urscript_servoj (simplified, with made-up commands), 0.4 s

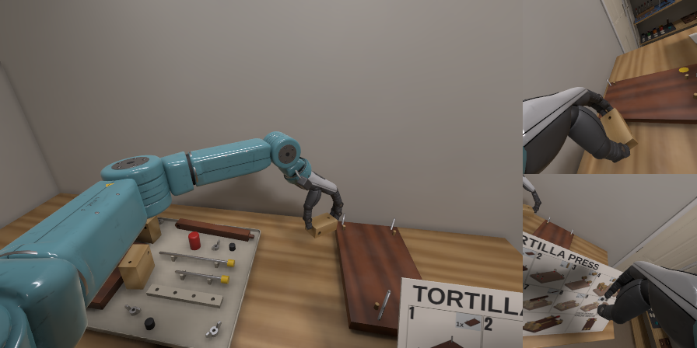R joints 95 47 -47 130 76 -115 70, 419 -201 304, 0 0 -100, 100 0 0, 7, tips 15 31 124, 15 63 125, 7 44 74. L joints 89 48 -78 78 87 -57 9, 621 255 125, -8 -15 -99, -92 38 2, 65, tips 15 -7 124, 24 -87 125, 6 -87 125. Torso joints 293. Base. Head 40 28. Camera 144 58 516, 68 56 -47, 64 -77 0
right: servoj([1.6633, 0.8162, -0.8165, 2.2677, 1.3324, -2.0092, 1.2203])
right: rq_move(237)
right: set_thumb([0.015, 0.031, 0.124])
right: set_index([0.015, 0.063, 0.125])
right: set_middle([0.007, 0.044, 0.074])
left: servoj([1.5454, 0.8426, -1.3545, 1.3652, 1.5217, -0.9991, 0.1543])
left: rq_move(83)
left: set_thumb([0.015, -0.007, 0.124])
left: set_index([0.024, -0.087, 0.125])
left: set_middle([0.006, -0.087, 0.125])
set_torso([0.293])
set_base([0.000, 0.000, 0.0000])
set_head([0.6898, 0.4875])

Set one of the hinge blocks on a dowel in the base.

right: servoj([1.6619, 0.8174, -0.8160, 2.2688, 1.3327, -2.0081, 1.2204])
right: rq_move(236)
left: servoj([1.6228, 0.5221, -1.4480, 1.0473, 1.0692, -1.0682, 0.9425])
left: rq_move(122)
left: set_thumb([0.016, -0.028, 0.122])
left: set_index([0.023, -0.077, 0.125])
left: set_middle([0.006, -0.076, 0.123])
set_base([0.000, 0.000, 0.0001])
set_head([0.6919, 0.4874])
